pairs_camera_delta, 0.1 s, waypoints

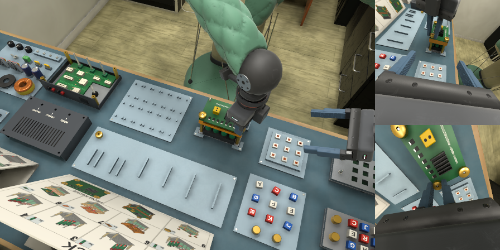R 142 5 699, 2 52 86, 64 -66 39, 20. L 301 14 642, -84 -8 53, 37 -80 48, 96. Base. Camera 698, -1 -52 -86

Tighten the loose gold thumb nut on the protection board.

R: position x=+0 y=+0 z=-1 rotation rx=+0.1 ry=-0.4 rz=-0.5 grip=+6 | L: position x=+0 y=+0 z=+0 rotation rx=-0.1 ry=+0.4 rz=-0.3 | base forward=+0 left=+0 turn_left=+0.1
